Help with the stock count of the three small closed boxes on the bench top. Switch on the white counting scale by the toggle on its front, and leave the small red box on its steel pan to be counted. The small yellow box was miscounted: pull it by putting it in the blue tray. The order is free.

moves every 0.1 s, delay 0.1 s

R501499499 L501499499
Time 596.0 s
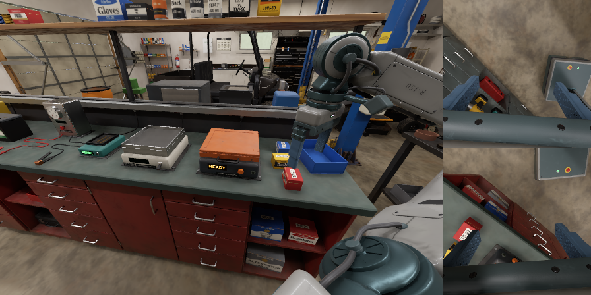C531 R554558333500600500419500442110e635536313 L319558215500600500581500558110e375510145

R501500502500502500500
R501501505500504500500
R501504511500509500500
R501506517500513500500
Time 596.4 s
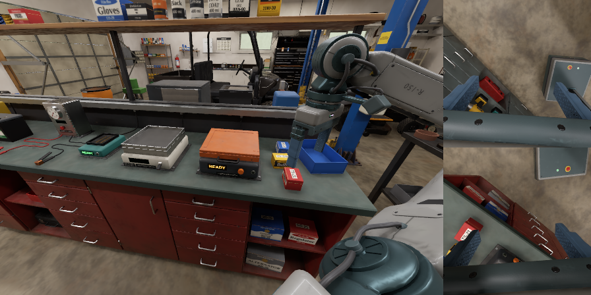C531 R554558335500600500417500444110e635536314 L319558215500600500581500558110e375510145

R500508523500517500500
R500509527500520500497
R500510529500521500500
R501510530501522500500
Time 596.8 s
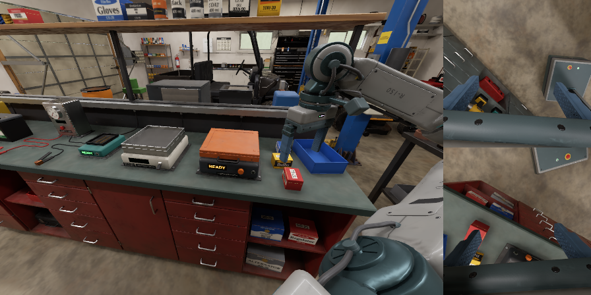C531 R553561342500600499408500460107e634539317 L319558215500600500581500558110e375510145

R501510531501523500500
R501510531501523500500
R502511531501524500500
R502511531501524500497
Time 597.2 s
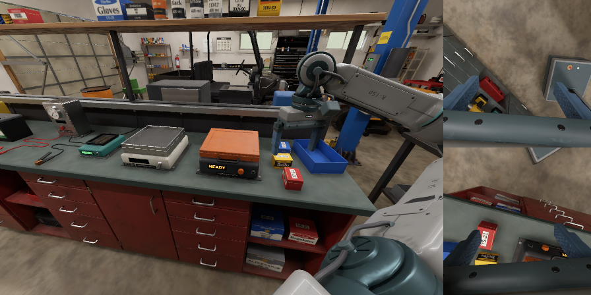C531 R553564351500600500402500481107e632540320 L319558215500600500581500558110e375511145

R503510531501523500500
R503510531500523500500
R503510531500523500500
R503509531501523500500
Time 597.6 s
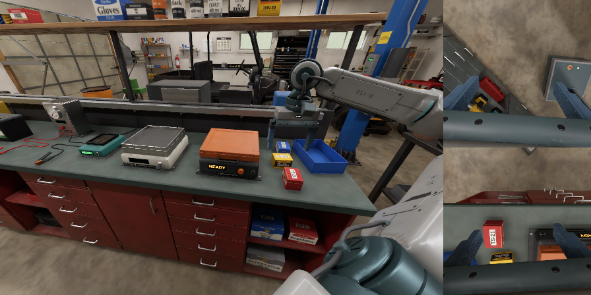C531 R554568362500600499401500510104e631535320 L319558215500600500581500558110e375511145

R504509532501523500500
R504510532501523500497
R505510532501523500500
R506510531501523500500
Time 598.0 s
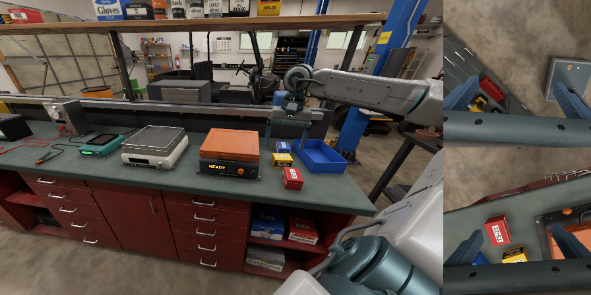C531 R555571372500600499406501535101e628527320 L319558215500600500581500558110e375511145

R506510531501523500500
R507510531501524500500
R507510532501524500500
R508510532500523500497
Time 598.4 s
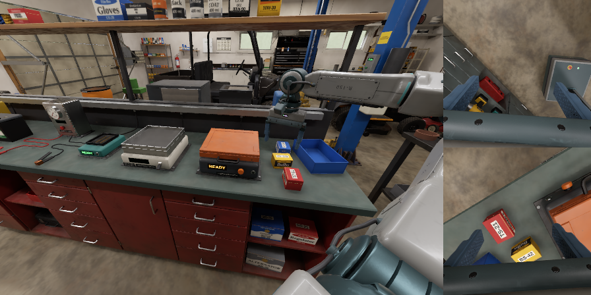C531 R556575381500600500417501555101e624521322 L319558215500600500581500558110e375511145

R509510532500523500500
R511510531501523501496
R513510531501523500500
R514510531501523500500
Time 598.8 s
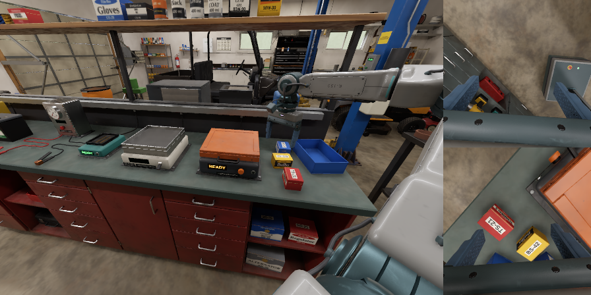C531 R559579393500600500436500577097e619516325 L319558215500600500581500558110e376511145

R517510531501523500500
R519510531501523500500
R522511531501523500500
R524512530500523500496
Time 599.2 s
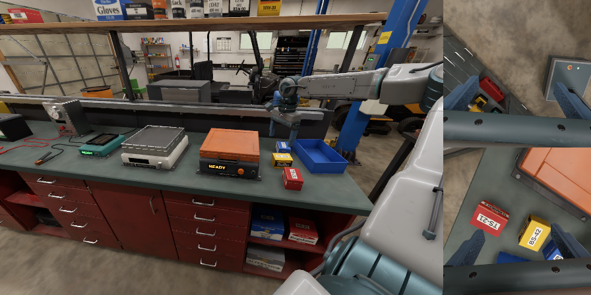C531 R564582403500600500458500591097e615515328 L319558215500600500581500558110e376511145

R526514530500522500500
R526516529500522500500
R526519528501521500500
R525523527501521500500
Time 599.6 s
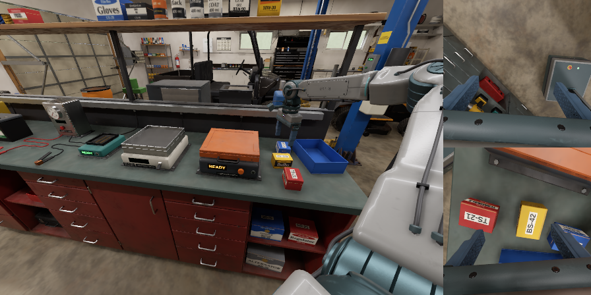C531 R572587413500600499482501598093e611515332 L319558215500600500581500558110e375511145

R521526523501518499500
R517529518500514499500
R512528512500509500500
R507524507501506500500
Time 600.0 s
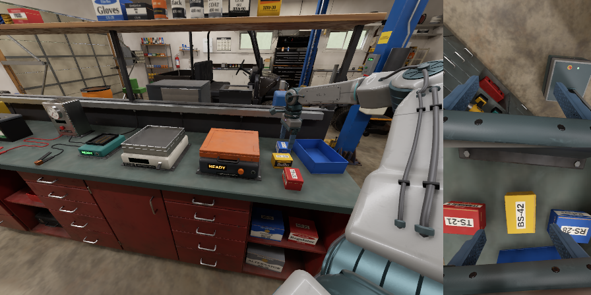C531 R578596420500600499501501600093e608518337 L319558215500600500581500558110e375511144

R504517503501503500500
R502509500
hold
hold
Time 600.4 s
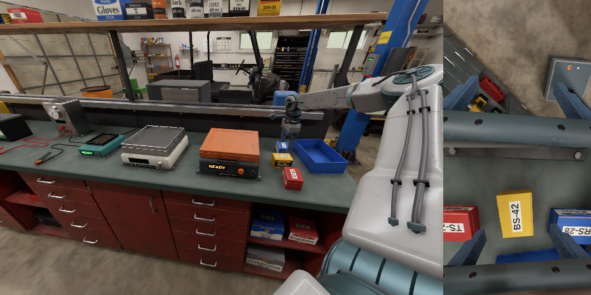C531 R579602422500600500504500600093e607520339 L319558215500600500581500558110e375511144

hold
hold
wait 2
R501498498
hold
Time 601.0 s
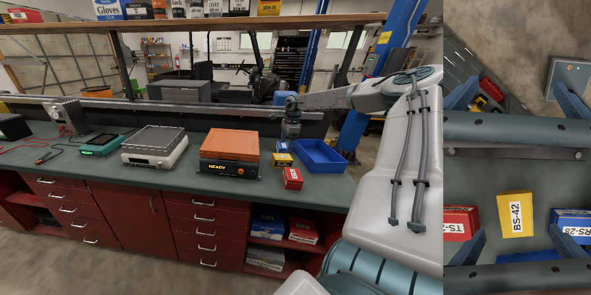C531 R579602422500600500504500600093e607520339 L319558215500600500581500558110e375511144

hold
hold
R500503498
R500508498
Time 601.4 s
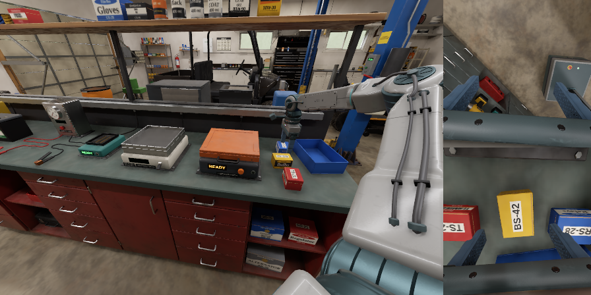C531 R579602422500600500504500600093e607520339 L319558215500600500581500558110e375511145

R500516498
R500522498
R500529498
R500533498
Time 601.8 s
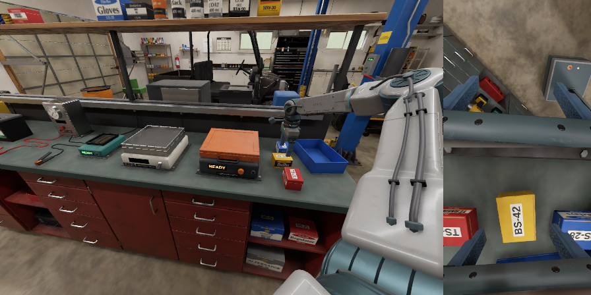C531 R579606421500600500504500600093e607522340 L319558215500600500581500558110e375511145

R500534498500499500500
R499533498
R500529499
R500525499
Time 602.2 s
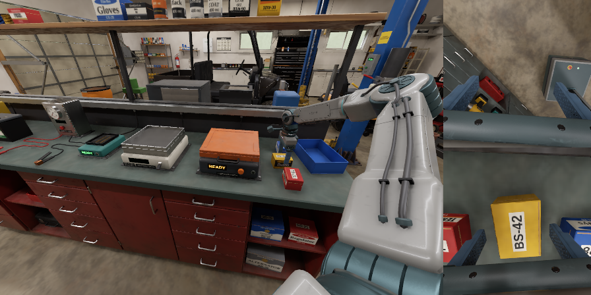C531 R579618421500600500504500600093e606525343 L319558215500600500581500558110e375511144

R500519499
R500514499
hold
hold
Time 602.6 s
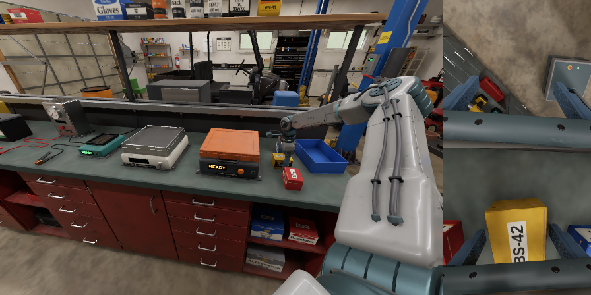C531 R579625421500600500503500600093e603526345 L319558215500600500581500558110e376511144

hold
R501499499500500500493
hold
hold
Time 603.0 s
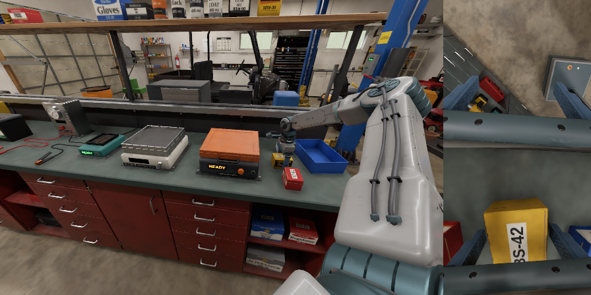C531 R579625421500600500503500600093e603527345 L319558215500600500581500558110e375511145

hold
hold
R500499499500500500493
hold
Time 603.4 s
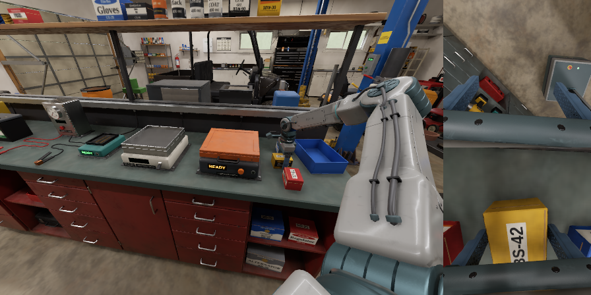C531 R579626421500600500503500600079e603527345 L319558215500600500581500558110e375511144

R500499499500500500493
hold
R501498498500500500493
hold
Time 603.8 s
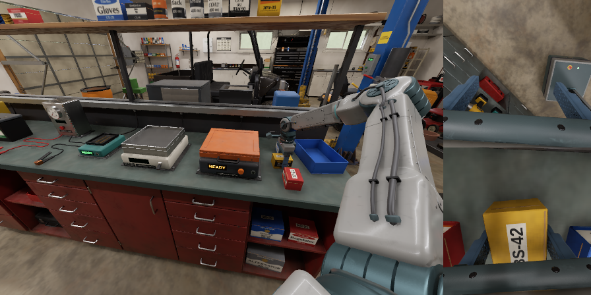C531 R579626421500600500503500600065e603527345 L319558215500600500581500558110e376511144

R501499498500500500493
hold
hold
hold
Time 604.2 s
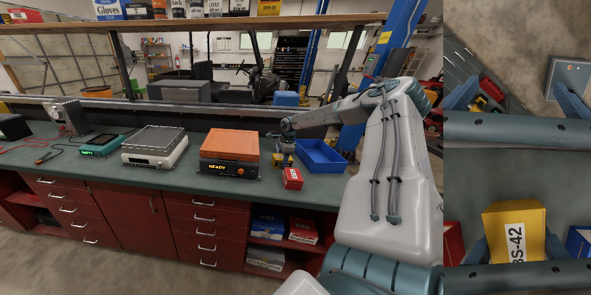C531 R579626421500600500503500600064e603527345 L319558215500600500581500558110e375511145

R500499499500500500493
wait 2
R500493499
R500486499
R501476500
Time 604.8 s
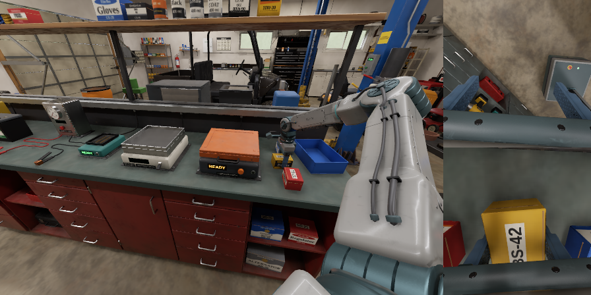C531 R579626421500600500503500600064e603527345 L319558215500600500581500558110e375511145

R502467499
R504458500
R507452500
R511450501
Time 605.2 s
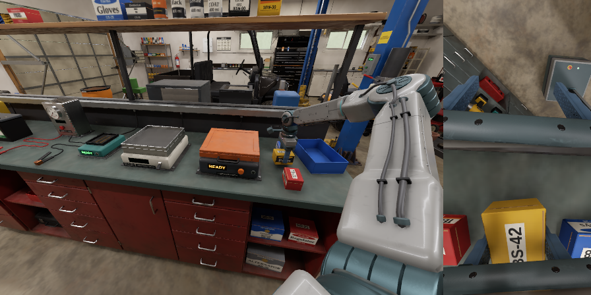C531 R579617421500600500503500600064e605525342 L319558215500600500581500558110e375511144

R515452501
R523457502500499500500
R531463503
R539471505
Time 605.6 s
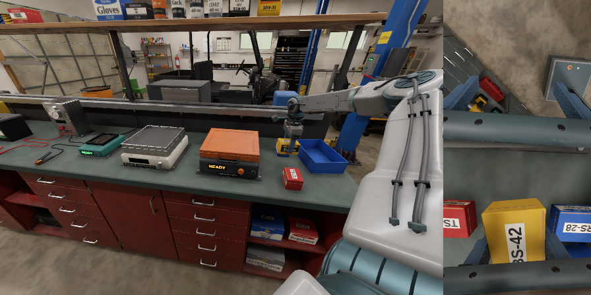C531 R583604422500600500503500600064e609522339 L319558215500600500581500558110e376511144

R544479505500499500500
R547486506500498500500
R549491506
R549495507500498500500
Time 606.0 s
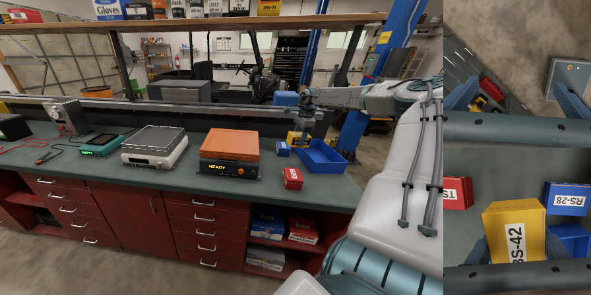C531 R596595424500600500502500600064e613525336 L319558215500600500581500558110e375511145

R549499507
R549503506500498499500
R549506506
R546513506
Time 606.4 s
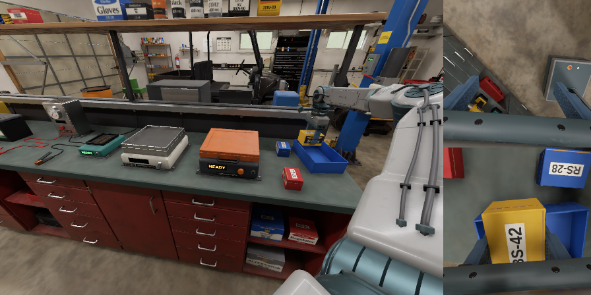C531 R612595427499600500500500600064e614528337 L319558215500600500581500558110e375511144

R541520505501499500500
R532530504501498500500
R524537503
R516541501
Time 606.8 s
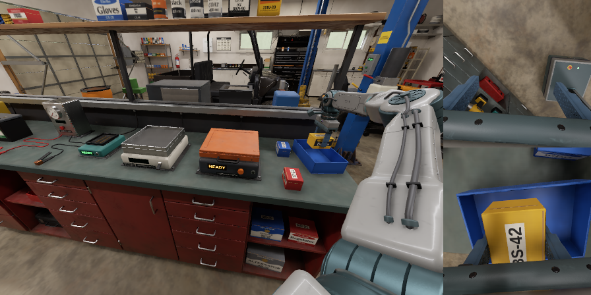C531 R625601429499600500498500600064e612533340 L319558215500600500581500558110e375511144

R510541500
R506537499
R503531498
R501523498
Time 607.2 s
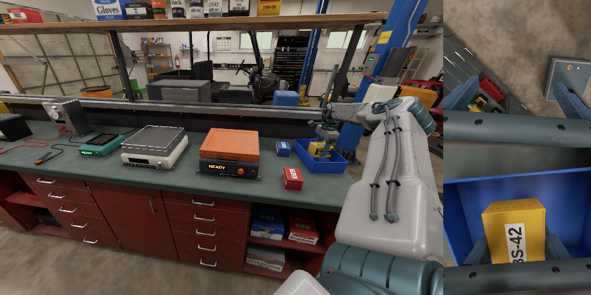C531 R630615430500600500497500600064e610538344 L319558215500600500581500558110e375511144

R500517498
R500509498
hold
R500500499
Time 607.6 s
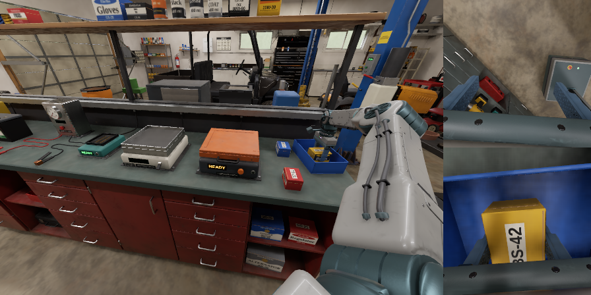C531 R630622430500600500497500600064e608540345 L319558215500600500581500558110e375511144

hold
hold
hold
hold
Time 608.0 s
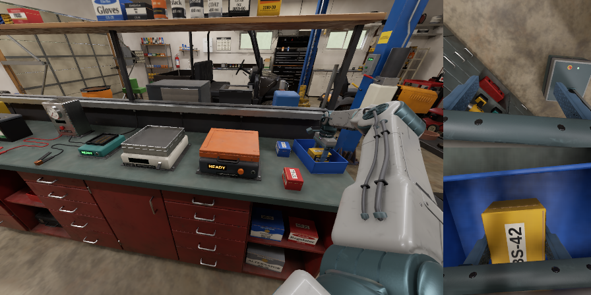C531 R630623430500600500497500600064e608541346 L319558215500600500581500558110e375511144

R500499498
R500501498
R500502498
R500503499
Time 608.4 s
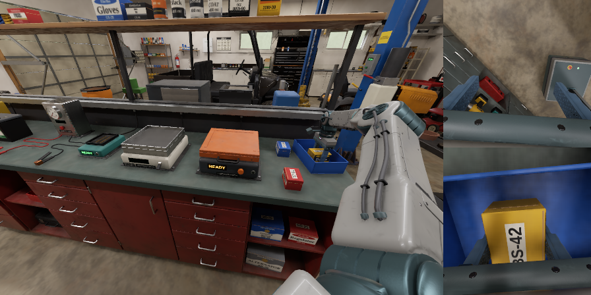C531 R630623430500600500497500600064e608541346 L319558215500600500581500558110e375511144

R499502499
R499501499
R500501498
R500497498
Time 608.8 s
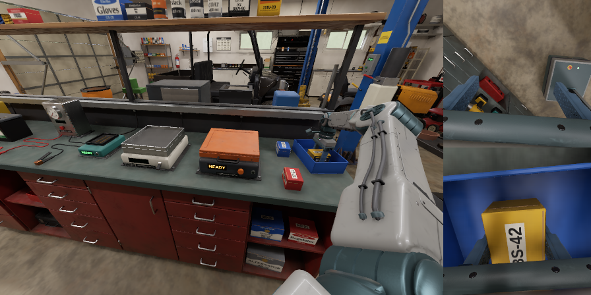C531 R630624430500600500497500600064e607541347 L319558215500600500581500558110e375511144

hold
hold
hold
hold
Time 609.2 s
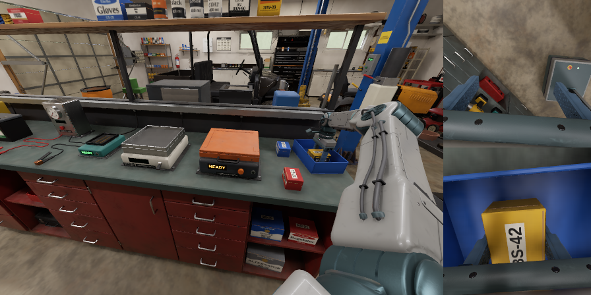C531 R630624430500600500497500600064e608541346 L319558215500600500581500558110e375511144

hold
R499498499
R499499499500500500530
hold
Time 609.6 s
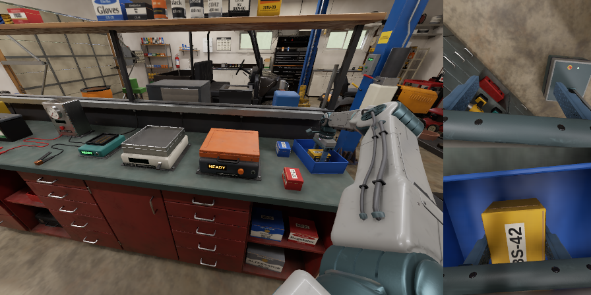C531 R630624430500600500497500600064e608541346 L319558215500600500581500558110e375511144

R500499499
hold
hold
hold
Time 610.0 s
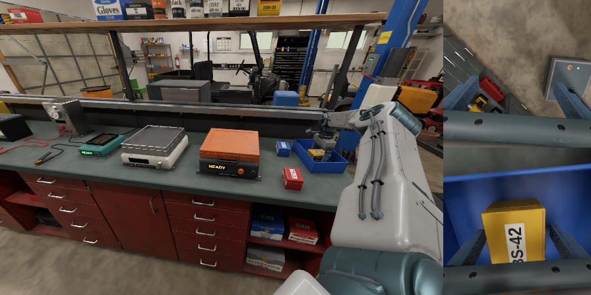C531 R630624430500600500497500600094e607541347 L319558215500600500581500558110e375511145

hold
hold
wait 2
R500498498
hold
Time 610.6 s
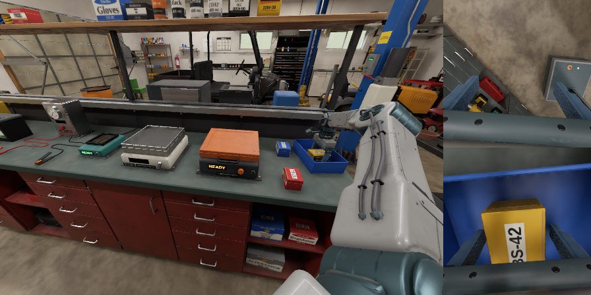C531 R630624430500600500497500600094e607541347 L319558215500600500581500558110e375511145

hold
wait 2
R500496499 L500497499
R500492499e499493501 L500492499e500492501
R500485499e499486501 L500486498e500486501
